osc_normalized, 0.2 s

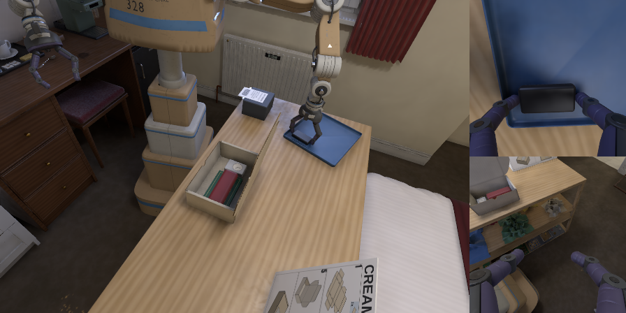R 406 -188 270, 49 50 -71, 68 -73 -4, 67, tips 0 -42 146, 0 41 146. L 184 611 22, 0 0 -100, 54 84 0, 79, tips 0 48 147, 0 -48 147. Base. Camera 1022 420 736, -68 -6 -73, -17 98 7

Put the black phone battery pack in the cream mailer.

[0.000, 0.000, 0.000, 0.000, 0.000, 0.000, -0.07, 0.000, 0.000, 0.000, 0.000, 0.000, 0.000, 0.001, 0.001, 0.057, 0.000, 0.000, 0.000, 0.05, 0.000, -0.082, -0.005, 0.000, 0.109, -0.013, 0.000, 0.000, 0.000]
